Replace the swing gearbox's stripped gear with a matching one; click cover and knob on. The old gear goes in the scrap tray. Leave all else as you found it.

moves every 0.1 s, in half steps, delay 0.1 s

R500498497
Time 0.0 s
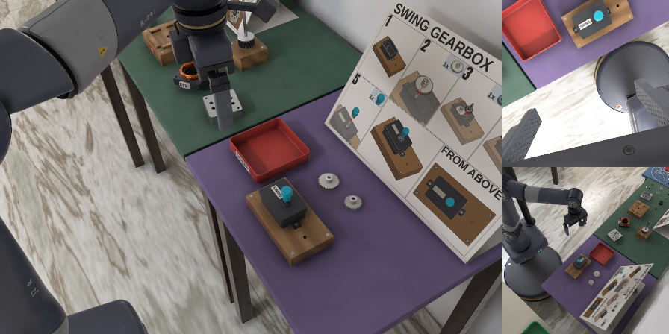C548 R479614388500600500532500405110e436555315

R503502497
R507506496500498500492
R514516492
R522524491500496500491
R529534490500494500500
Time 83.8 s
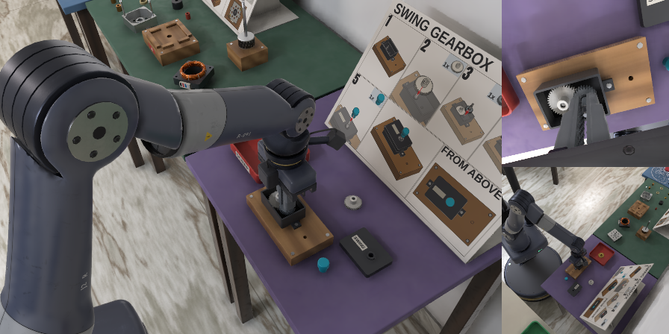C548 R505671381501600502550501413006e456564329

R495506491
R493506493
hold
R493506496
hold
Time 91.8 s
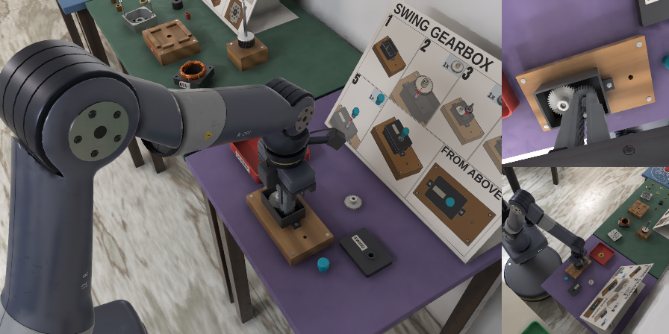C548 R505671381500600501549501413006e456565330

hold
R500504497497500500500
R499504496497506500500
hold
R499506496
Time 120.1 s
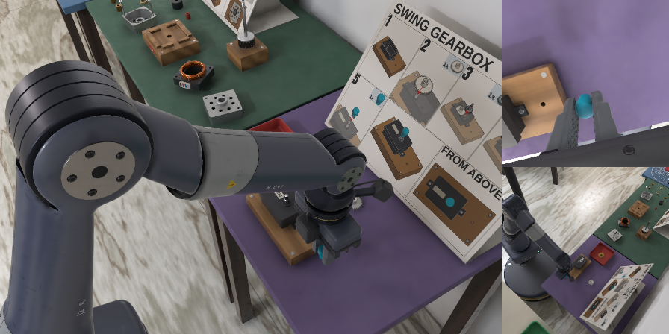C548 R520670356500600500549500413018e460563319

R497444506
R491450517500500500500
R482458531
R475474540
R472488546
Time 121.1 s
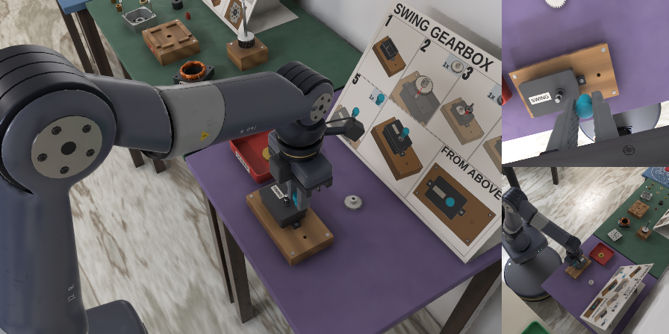C548 R509659376500600500550500413018e453561324

R479500533
R485506522
R491512514
R496512507
R499508501
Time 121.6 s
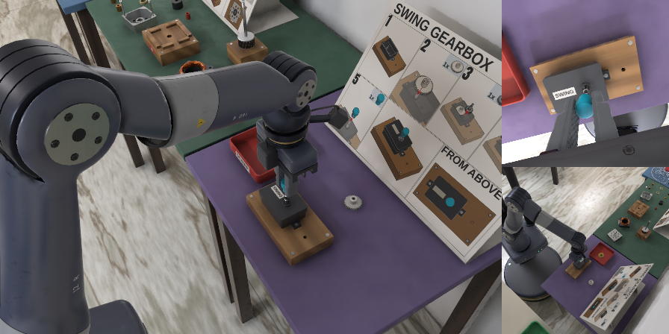C548 R505660382500600500550500413018e453562327

R499504499
hold
hold
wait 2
R500500494
hold
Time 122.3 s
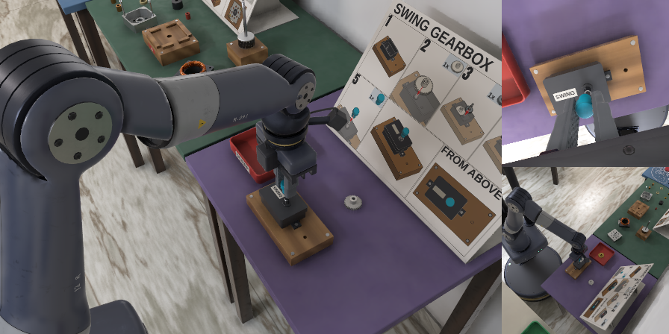C548 R505661382500600500550500413018e454563327

R500500494
hold
R499502496
hold
R499500499
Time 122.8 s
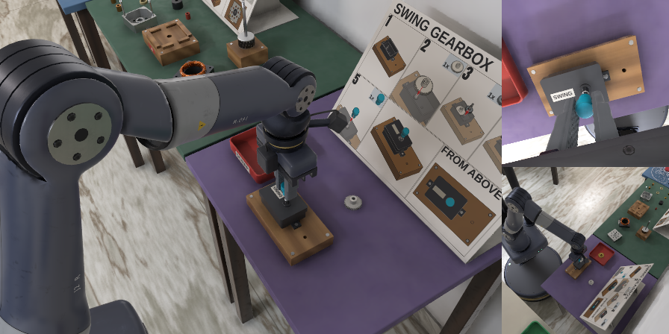C548 R505662381500600500550500413018e454563327

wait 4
R500500497
R502502496
hold
R500500497
R499500499
hold
R499500499
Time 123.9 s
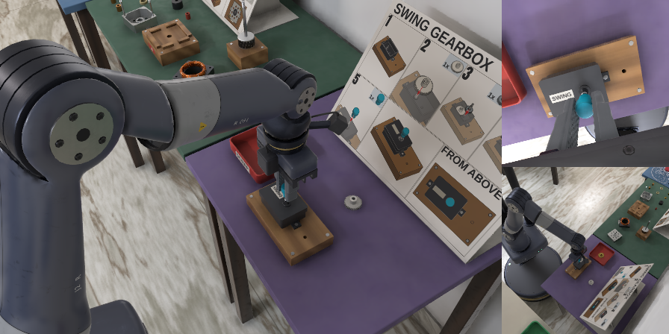C548 R505663381500600500550500413018e454563327

R500500497
R500502497
hold
R499502499
R499502499
R499502499
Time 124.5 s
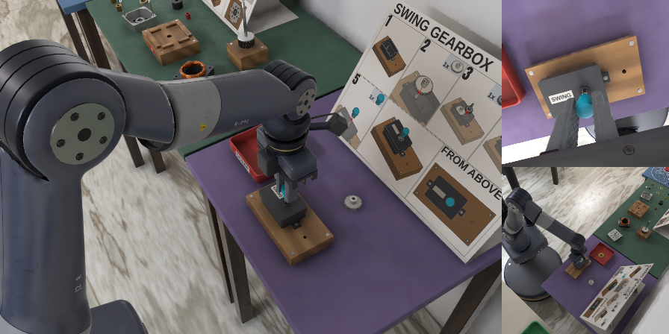C548 R505664381500600500550500413018e454563328

R500502497
hold
R500502497
R500502497
R500502497
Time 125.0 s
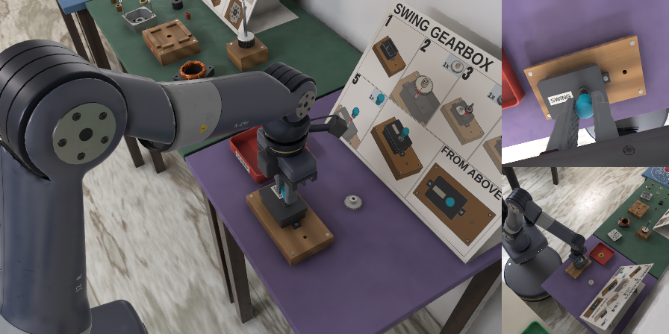C548 R505664381500600500550500413018e454563328

hold
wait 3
R500500497
R500502497
hold
R500502497
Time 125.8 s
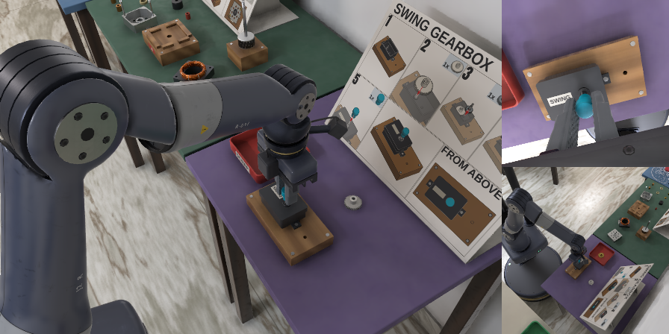C548 R505665381500600500550500413018e455563328

R500504497
R500504497
R500506497
R499506496
hold
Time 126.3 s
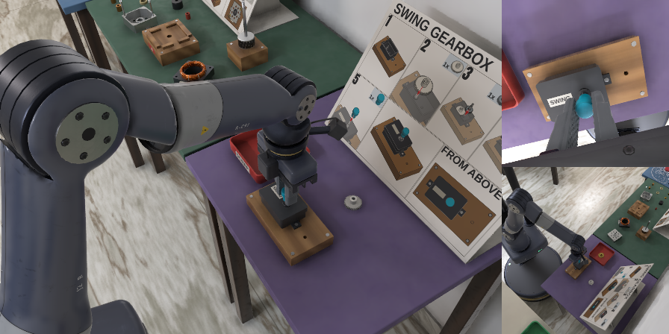C548 R505665381500600501550501413018e455563328

R499508496
hold
R500510497
R500512497
R500514497
hold
R500516497
R500518497
R499520499
R499522499
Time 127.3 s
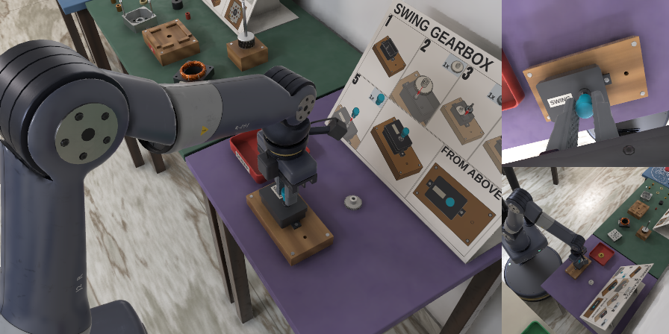C548 R505665381500600501550501413018e455563328

R501500499500500500500
R499500499
hold
hold
hold
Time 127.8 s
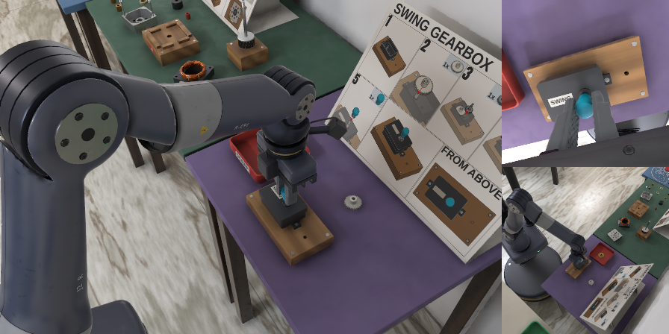C548 R505665381500600501550501413018e455563328

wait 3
R497500497499500501500
R499498496
hold
hold
R499496496
hold
R497496497
